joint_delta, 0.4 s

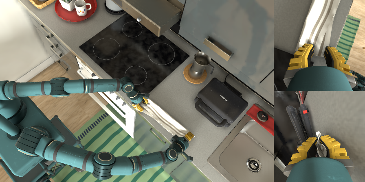R joints -115 -62 -140 53 37 23 168, 668 -683 935, 92 -3 -38, -38 1 -92, 1. L joints -48 92 -39 31 51 51 123, 622 -369 919, 16 -52 -84, -97 -23 -5, 29. Torso joints 99. Camera 170 -710 2226, 34 30 -89, 71 -71 3

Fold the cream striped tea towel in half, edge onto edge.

R500500500501500500500501 L493486503524501495491499
